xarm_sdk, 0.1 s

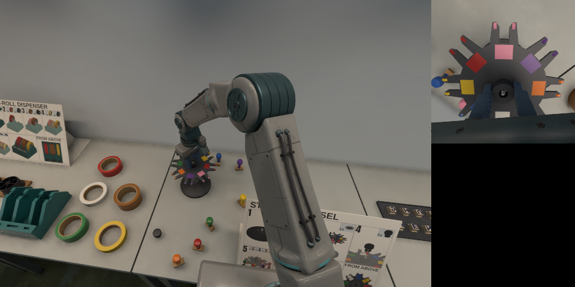R 521 313 163, 0 0 -100, -77 63 0, 31. Base. Camera 4 160 813, 70 8 -71, 12 -99 0
arm.set_servo_cartesian([520.6, 312.7, 163.3, 179.9, 0.2, -129.4])
arm.set_gripper_position(241)
base.move(0.0, 0.0, 0.0)

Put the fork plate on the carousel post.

arm.set_servo_cartesian([520.7, 312.9, 158.2, 179.8, 0.2, -129.3])
arm.set_gripper_position(2)
